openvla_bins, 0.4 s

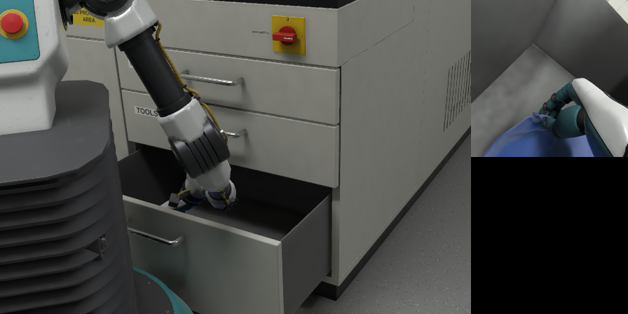R -158 211 1613, 5 92 38, -84 -17 52, 0, tips 14 38 125, 25 53 126, 6 54 126, -10 43 56, -22 42 51. Camera 1030, -6 -91 -41

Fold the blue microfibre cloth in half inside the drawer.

174 108 124 144 143 114 0 128 128 128 128 128 128 128 128 128 128 128 128 128 128 128
